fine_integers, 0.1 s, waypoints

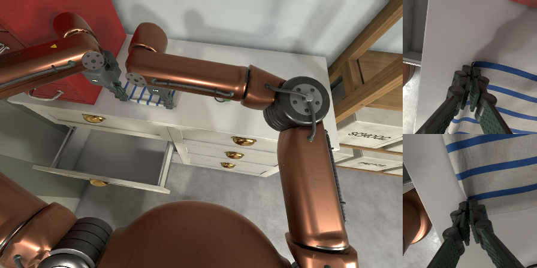R 619 189 26, 2 0 -100, 100 -2 2, 2. L 625 377 26, 3 0 -100, 100 -2 3, 2. Camera 283 10 587, 38 6 -92, 16 -99 0
61910,18889,2559,22328,21846,261,244,62504,37681,2605,22315,21840,295,199

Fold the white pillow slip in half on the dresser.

55571,18965,3863,22294,21846,315,454,56215,37801,3927,22313,21825,304,0
